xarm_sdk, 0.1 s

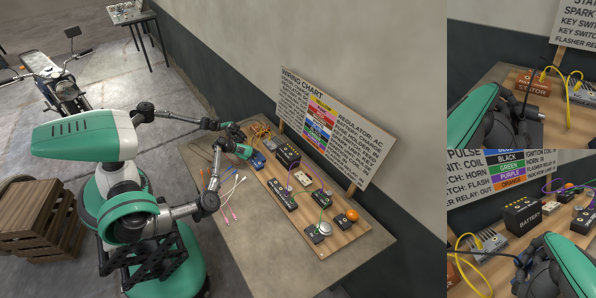R 689 52 56, 62 33 -71, 49 -87 3, 1, tips 18 35 106, 19 57 108, 6 45 63, -10 42 56, -22 42 51. L 685 203 43, 38 -59 -71, -87 -50 -5, 2, tips 19 -34 106, 19 -57 107, 6 -45 62, -10 -43 56, -22 -42 51. Base. Camera 223 -692 984, 26 65 -72, 89 -45 -8
right.set_servo_cartesian([689.5, 51.9, 56.2, 177.3, -44.4, 31.5])
right.set_gripper_position(9)
right.move_thumb(18.3, 34.7, 106.3)
right.move_index(18.7, 56.8, 107.7)
right.move_middle(6.5, 44.6, 62.9)
right.move_ring(-9.8, 42.5, 56.0)
right.move_little(-22.2, 42.2, 51.0)
left.set_servo_cartesian([685.2, 203.5, 43.2, -175.7, -44.4, -63.0])
left.set_gripper_position(17)
left.move_thumb(18.7, -34.1, 106.0)
left.move_index(18.9, -56.8, 107.4)
left.move_middle(6.4, -45.2, 62.2)
left.move_ring(-10.0, -43.2, 55.8)
left.move_little(-22.0, -42.0, 50.5)
base.move(0.0, 0.0, 0.0)

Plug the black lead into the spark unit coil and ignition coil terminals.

right.set_servo_cartesian([688.7, 52.2, 53.8, 177.5, -44.2, 31.4])
right.set_gripper_position(0)
right.move_thumb(19.7, 52.5, 95.6)
right.move_index(22.4, 39.5, 95.7)
right.move_middle(6.5, 44.6, 62.8)
right.move_ring(-9.9, 42.6, 55.9)
right.move_little(-21.6, 41.8, 51.0)
left.set_servo_cartesian([682.7, 202.9, 31.4, -176.7, -43.9, -62.3])
left.set_gripper_position(0)
left.move_thumb(19.3, -52.6, 95.8)
left.move_index(22.8, -38.1, 94.2)
left.move_middle(6.5, -44.4, 62.9)
left.move_ring(-10.1, -43.4, 55.7)
left.move_little(-21.6, -42.0, 50.4)
